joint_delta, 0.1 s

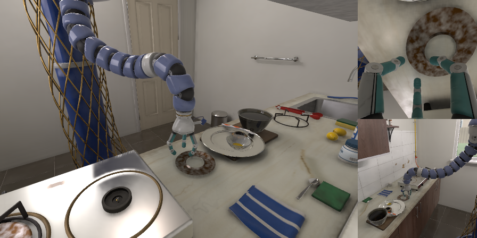R joints 58 12 -23 14 -38 -33 54, 713 -504 38, -2 -1 -100, 5 -100 1, 60, tips 0 -38 147, 33 19 147, -33 19 147. Torso joints 788. Camera 804 -1094 433, -16 91 -39, 98 17 -1

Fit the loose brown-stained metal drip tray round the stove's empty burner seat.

R502499501499505503500500t500500500i500500500m500500500
